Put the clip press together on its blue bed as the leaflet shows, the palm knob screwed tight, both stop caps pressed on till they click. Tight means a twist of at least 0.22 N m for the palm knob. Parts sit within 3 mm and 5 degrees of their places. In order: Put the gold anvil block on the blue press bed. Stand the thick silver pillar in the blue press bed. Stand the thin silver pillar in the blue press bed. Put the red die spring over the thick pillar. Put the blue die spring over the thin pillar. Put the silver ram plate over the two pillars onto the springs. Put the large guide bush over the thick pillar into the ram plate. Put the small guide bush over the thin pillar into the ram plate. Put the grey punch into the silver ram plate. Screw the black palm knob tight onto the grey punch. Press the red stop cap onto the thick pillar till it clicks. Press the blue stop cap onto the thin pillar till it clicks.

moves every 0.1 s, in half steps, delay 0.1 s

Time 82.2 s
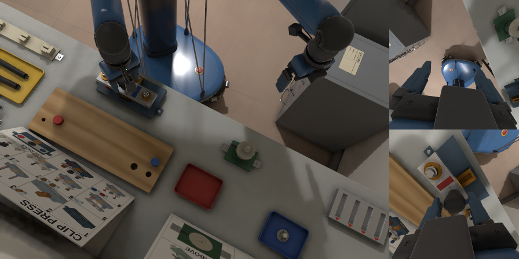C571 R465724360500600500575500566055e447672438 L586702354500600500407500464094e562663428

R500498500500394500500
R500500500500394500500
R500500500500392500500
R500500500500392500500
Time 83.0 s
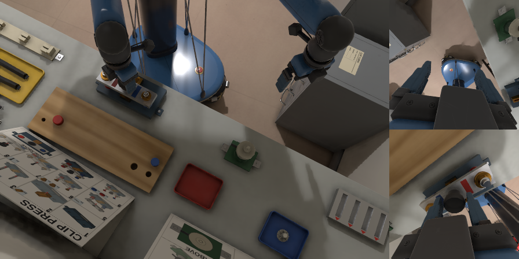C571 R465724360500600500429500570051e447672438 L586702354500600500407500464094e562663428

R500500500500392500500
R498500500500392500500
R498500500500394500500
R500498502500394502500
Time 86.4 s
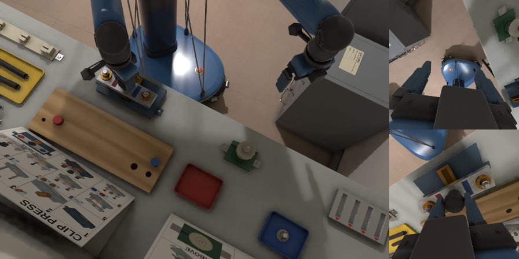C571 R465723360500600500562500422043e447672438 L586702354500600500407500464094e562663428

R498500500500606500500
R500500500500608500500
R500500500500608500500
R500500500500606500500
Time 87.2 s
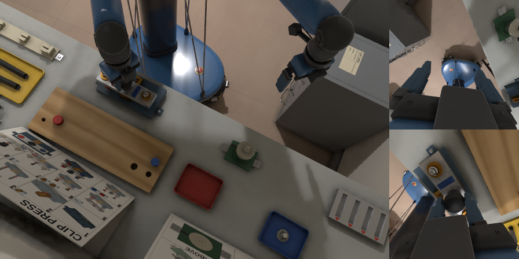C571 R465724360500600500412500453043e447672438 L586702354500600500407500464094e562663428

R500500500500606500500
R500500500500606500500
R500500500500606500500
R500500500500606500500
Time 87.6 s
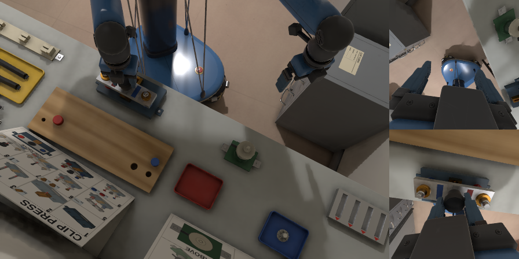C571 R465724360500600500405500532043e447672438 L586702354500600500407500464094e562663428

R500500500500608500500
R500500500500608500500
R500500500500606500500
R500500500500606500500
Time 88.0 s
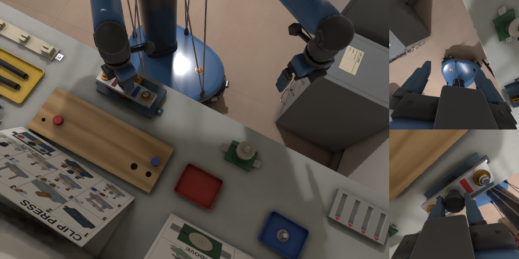C571 R465724360500600500450500587043e447672438 L586702354500600500407500464094e562663428

R500500500500606500500
R500500500500606500500
R500500500500608500500
R500500500500608500500
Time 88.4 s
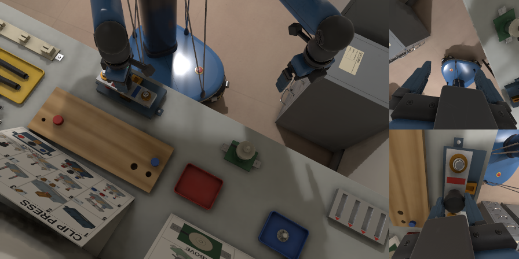C571 R465724360500600500530500596043e447672438 L586702354500600500407500464094e562663428

R500500500500606500500
R500500500500598500515
R500500500500562500509
hold
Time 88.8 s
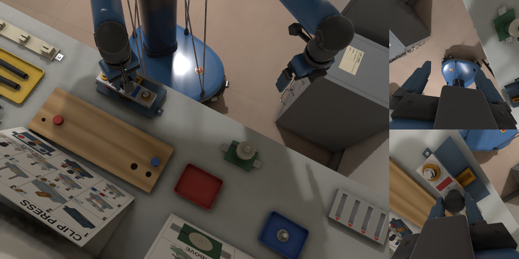C571 R465724360500600500587500550043e447672438 L586702354500600500407500464094e562663428

hold
R500498500500492500500
R500498500500454500500
R500500500500414500500
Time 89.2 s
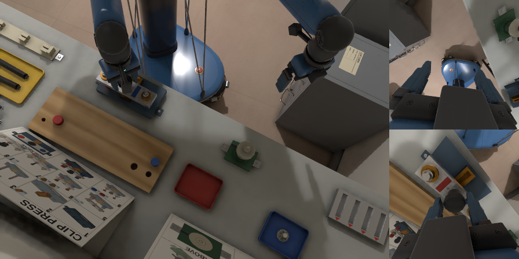C571 R465724360500600500585500553052e447672438 L586702354500600500407500464094e562663428

R500500500500398500500
R500500500500394500500
R500500500500392500500
R500500502500392500500
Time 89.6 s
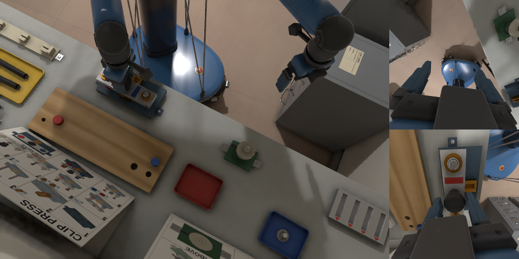C571 R465724360500600500513500599052e447672438 L586702354500600500407500464094e562663428

R500498502500394500500
R500498500500394500500
R500500500502394500500
R500500500500394500500
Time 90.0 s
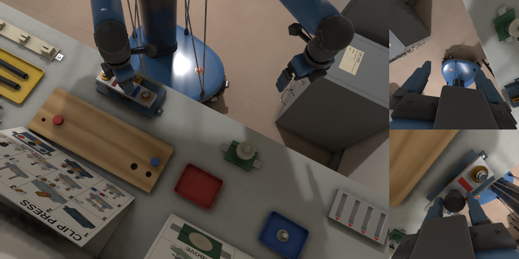C571 R465724360500600500444500583052e447672438 L586702354500600500407500464094e562663428

R500500500500394500500
R500500500500394500500
R500500500500394500500
R500500500500392500500
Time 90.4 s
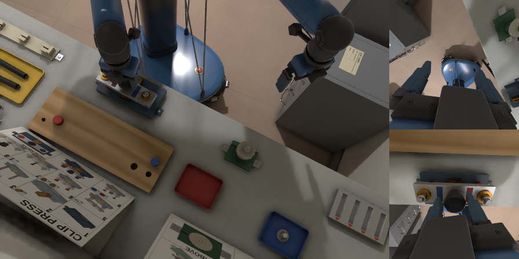C571 R465724360500600500400500506052e447672438 L586702354500600500407500464094e562663428

R500498500500392500500
R500498500500394500500
R500500500500394500500
R500500502500394500500
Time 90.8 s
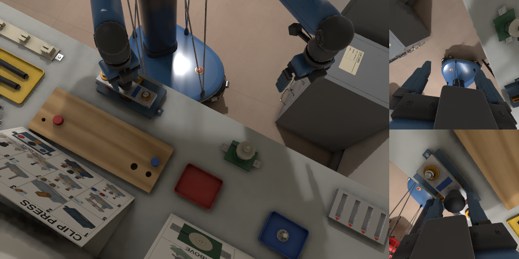C571 R465724360500600500421500438052e447672438 L586702354500600500407500464094e562663428

R500500500500394500500
R500500500500394500500
R500498500498392500500
R500498500498392500500
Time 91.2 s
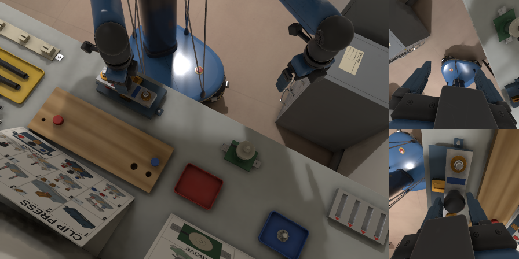C571 R465724360500600500491500400052e447672438 L586702354500600500407500464094e562663428

R498500500500394500500
R498500502500394500500
R500500502500394500500
R500500500500392500500
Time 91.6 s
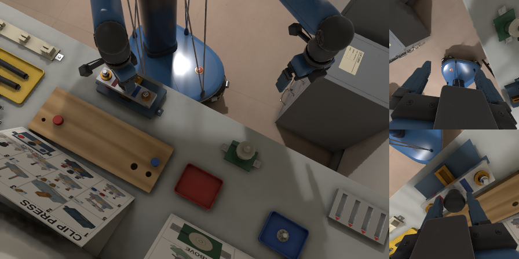C571 R465724360500600500574500433052e447672438 L586702354500600500407500464094e562663428

R500500500500392500500
R500500500500402500500
R500498500500440500500
R500498500500480500500
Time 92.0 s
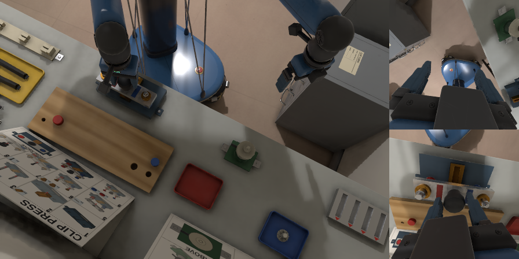C571 R465724360500600500600500492052e447672438 L586702354500600500407500464094e562663428

hold
R500500500500500500481
hold
hold
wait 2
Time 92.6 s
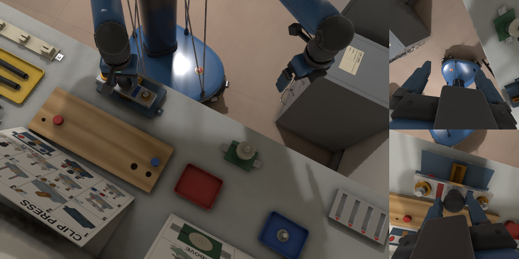C571 R465724360500600500600500496050e447672438 L586702354500600500407500464094e562663428

hold
hold
hold
R500500500500546500500
R500500500500592500500
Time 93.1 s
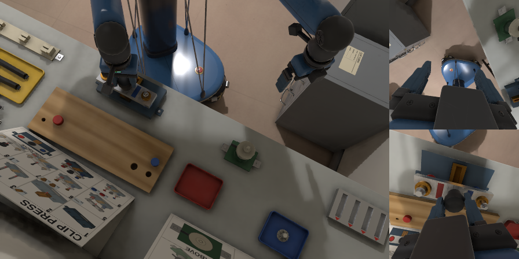C571 R465724360500600500600500491042e447672438 L586702354500600500407500464094e562663428

R500500500500606500500
R500500500500606500500
R500500500500606500500
R500500500500606500500
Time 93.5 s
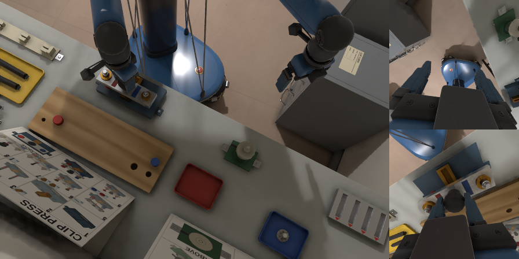C571 R465724360500600500562500422042e447672438 L586702354500600500407500464094e562663428

R500500500500608500500
R500500500500608500500
R500500500500606500500
R500500500500606500500
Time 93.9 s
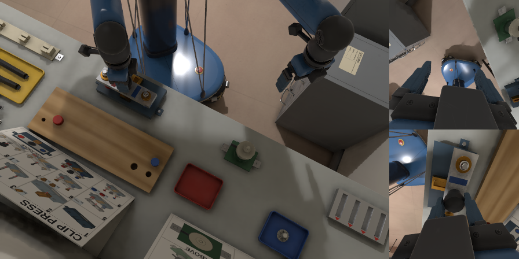C571 R465724360500600500475500403042e447672438 L586702354500600500407500464094e562663428

R500500500500608500500
R500500500500608500500
R500500500500606500500
R500500500500606500500
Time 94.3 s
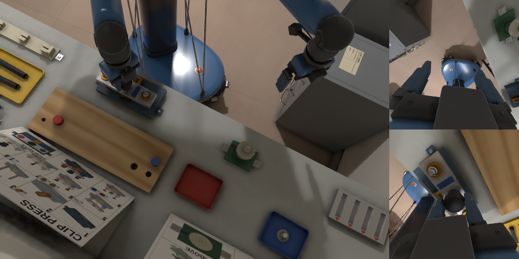C571 R465724360500600500412500453042e447672438 L586702354500600500407500464094e562663428

R500500500500606500500
R500500500500608500500
R500500500500608500500
R500500500500606500500
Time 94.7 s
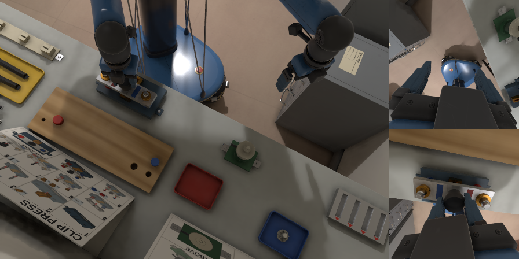C571 R465724360500600500403500523042e447672438 L586702354500600500407500464094e562663428

R500500500500606500500
R500500500500606500500
R500500500500606500500
R500500500500608500500
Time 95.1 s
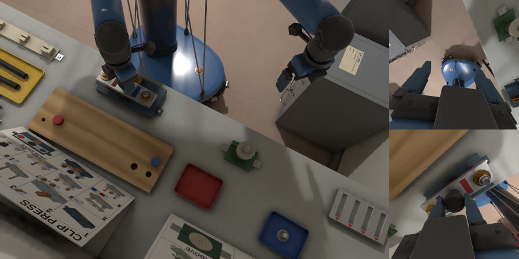C571 R465724360500600500459500591042e447672438 L586702354500600500407500464094e562663428

R500500500500608500500
R500500500500606500500
R500500500500606500500
R500500500500608500500
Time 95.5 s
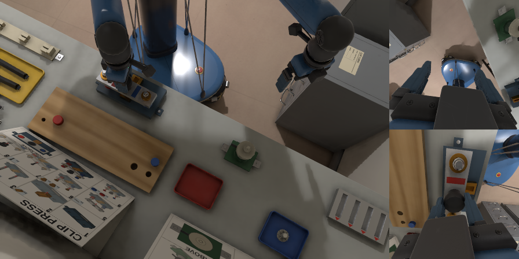C571 R465724360500600500529500596042e447672438 L586702354500600500407500464094e562663428

R500500500500608500500
R500500500500600500514
R500500500500560500509
R500500500500520500500
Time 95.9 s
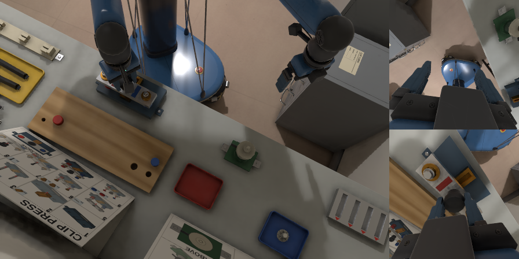C571 R465724360500600500587500549042e447672438 L586702354500600500407500464094e562663428

hold
R500500500500492500500
R500498500500454500500
R500498500500414500500
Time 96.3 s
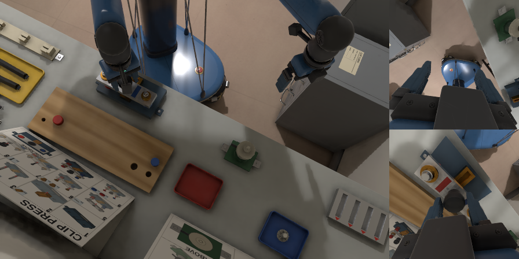C571 R465724360500600500585500552051e447672438 L586702354500600500407500464094e562663428

R500500500500396500500
R500500502500394500500
R500500502500394500500
R500500500500394498500
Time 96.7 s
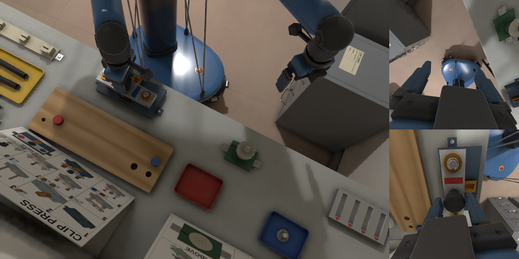C571 R465724360500600500523500597051e447672438 L586702354500600500407500464094e562663428

R500500500500392500500
R498500500500392500500
R500498500500394500500
R500498500500394500500
